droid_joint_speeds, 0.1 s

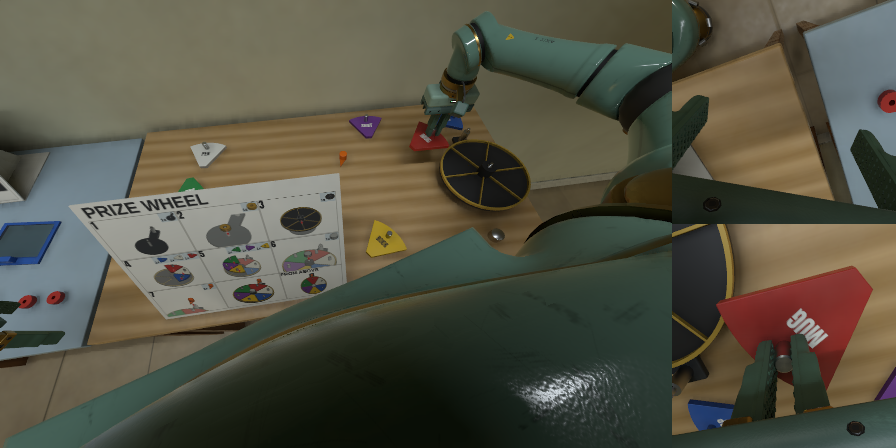R joints 67 69 -72 88 -130 97 7, 463 -469 116, 1 -2 -100, 32 95 -1, 13. L joints 16 89 -27 112 108 -88 1, 352 471 126, 0 0 -100, 74 67 0, 110. Torso joints 354. Base. Camera 117 -25 568, 39 -17 -90, -40 -91 0

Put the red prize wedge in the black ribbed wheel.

[-0.05, 0.35, -0.08, -0.17, 0.25, -0.42, -1.80, 1.00, 0.00, -0.01, 0.00, -0.01, 0.00, -0.01, 0.00, 0.00, 0.000, 0.000, 0.000, 0.00]
